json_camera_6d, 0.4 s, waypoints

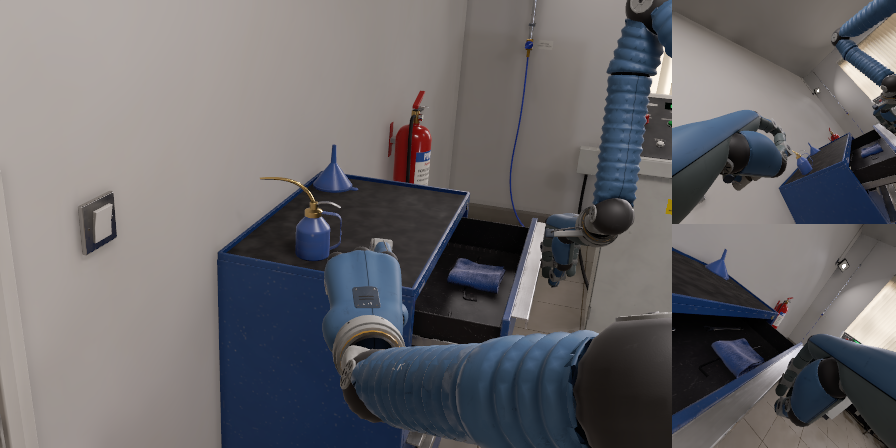R 522 120 1770, -4 80 59, 1 -59 80, 4, tips 26 60 197, 37 89 199, 7 91 199, -22 91 194. L 44 134 1143, -10 31 95, 3 95 -31, 0, tips 56 -124 151, 50 -175 193, 10 -64 104, -18 -60 95. Camera 840, 4 -93 -37
{"right": {"position": [0.522, 0.120, 1.770], "rotation": [-0.999, -0.036, -0.019, 0.006, -0.594, 0.804], "gripper": 0.004, "thumb": [0.026, 0.060, 0.197], "index": [0.037, 0.089, 0.199], "middle": [0.007, 0.091, 0.199], "ring": [-0.022, 0.091, 0.194]}, "left": {"position": [0.044, 0.134, 1.143], "rotation": [0.995, 0.003, 0.099, 0.028, 0.951, -0.309], "gripper": 0.000, "thumb": [0.056, -0.124, 0.151], "index": [0.050, -0.175, 0.193], "middle": [0.010, -0.064, 0.104], "ring": [-0.018, -0.060, 0.095]}}

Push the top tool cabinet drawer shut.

{"right": {"position": [0.481, 0.113, 1.783], "rotation": [-0.999, -0.034, -0.023, 0.002, -0.594, 0.804], "gripper": 0.006, "thumb": [0.027, 0.059, 0.197], "index": [0.037, 0.091, 0.200], "middle": [0.007, 0.091, 0.199], "ring": [-0.021, 0.092, 0.194]}, "left": {"position": [0.044, 0.134, 1.143], "rotation": [0.995, 0.003, 0.099, 0.028, 0.950, -0.310], "gripper": 0.000, "thumb": [0.056, -0.124, 0.151], "index": [0.051, -0.175, 0.194], "middle": [0.010, -0.064, 0.103], "ring": [-0.018, -0.061, 0.095]}}
